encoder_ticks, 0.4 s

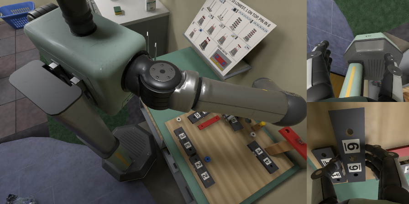R joints 86 69 -122 80 -56 5 -41, 450 -556 877, -1 1 -100, -81 59 2, 49, tips 0 -45 145, 23 23 146, 0 22 147, -23 23 147. L joints -1 25 -107 23 0 10 -90, -22 363 471, -17 -12 -98, 96 -25 -13, 126, tips 0 76 145, 23 -74 147, 0 -74 147, -23 -74 147. Torso joints 858. Base. Camera -148 -370 1701, 43 28 -86, 57 -82 2
3031,2828,663,2955,1412,2104,1582,49,0,-45,145,23,23,146,0,22,147,-23,23,147,2038,2331,836,2315,2051,2163,1030,126,0,76,145,23,-74,147,0,-74,147,-23,-74,147,858,0,0,2048

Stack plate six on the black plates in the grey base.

3094,2869,718,3179,1301,2016,1727,34,0,-18,140,23,10,142,0,9,142,-23,10,143,2036,2325,836,2302,2050,2169,1030,126,0,76,145,23,-74,147,0,-74,147,-23,-74,147,858,0,0,2048
